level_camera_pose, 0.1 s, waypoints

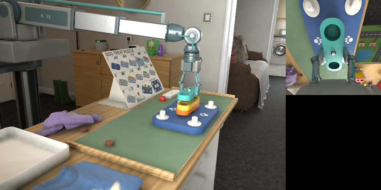R 199 263 1008, 0 100 -1, 87 0 -49, 53. Camera 389, 0 27 96, 100 -1 0
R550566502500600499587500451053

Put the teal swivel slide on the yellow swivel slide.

R550570502500600499587500451044
